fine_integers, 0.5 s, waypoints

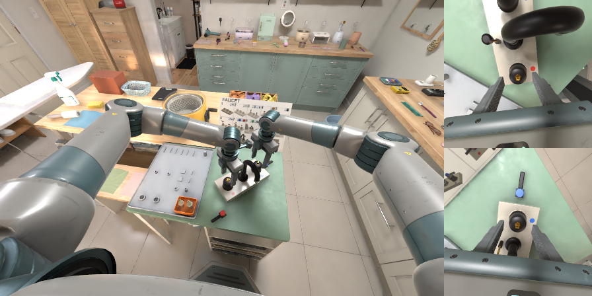R 660 -87 117, 0 0 -100, -73 -68 0, 68. L 534 54 118, 0 0 -100, -74 -68 0, 68. Base. Head 10 48. Camera 135 14 777, 66 12 -75, 17 -98 0
66039,-8660,11716,28830,-12480,-26,6755,53372,5367,11834,-28752,12620,-45,6755,0,0,0,1752,8380

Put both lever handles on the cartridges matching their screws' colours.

69215,-11542,12104,28814,-12481,-67,4155,45532,5630,12194,-28747,12614,-23,4155,-2,1,-1,1746,8379
